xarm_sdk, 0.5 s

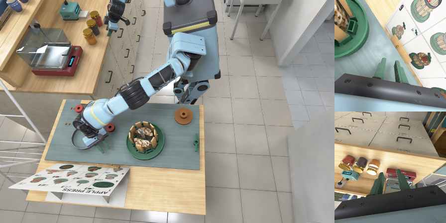R 510 -99 242, 53 -12 -84, -19 95 -26, 34. L 477 618 82, -26 41 -87, 76 65 8, 24. Base. Camera 102 893 1051, 4 -45 -89, -100 0 -4
right.set_servo_cartesian([509.8, -99.4, 242.3, -162.7, 28.8, -159.9])
right.set_gripper_position(260)
left.set_servo_cartesian([476.6, 617.7, 82.2, 175.0, -28.7, 132.9])
left.set_gripper_position(185)
base.move(0.0, 0.0, 0.0)

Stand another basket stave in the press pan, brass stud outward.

right.set_servo_cartesian([509.8, -99.4, 242.2, -162.7, 28.8, -159.9])
left.set_servo_cartesian([453.9, 656.0, 54.1, 178.1, -50.8, 95.5])
base.move(0.1, 0.0, 0.0)
